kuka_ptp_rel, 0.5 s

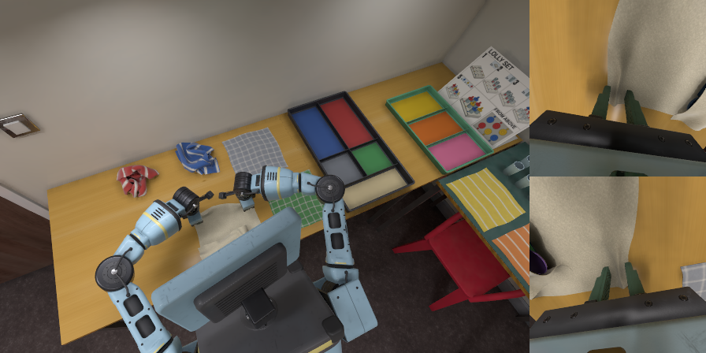R joints 140 25 -110 91 -76 76 -28, 553 -115 833, 0 1 -100, 100 0 0, 26. L joints 138 20 -109 83 -75 78 -30, 574 91 833, 0 0 -100, -100 0 0, 26. Torso joints 294. Base. Camera 133 23 1943, 41 -22 -89, -40 -91 4

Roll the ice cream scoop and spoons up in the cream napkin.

R: PTP_REL {A1 0.21, A2 0.59, A3 0.04, A4 1.58, A5 0.01, A6 0.01, A7 0.88}
R: GRIP(12.9)
L: PTP_REL {A1 0.40, A2 0.69, A3 -0.08, A4 2.26, A5 -0.50, A6 -0.47, A7 1.53}
L: GRIP(12.5)
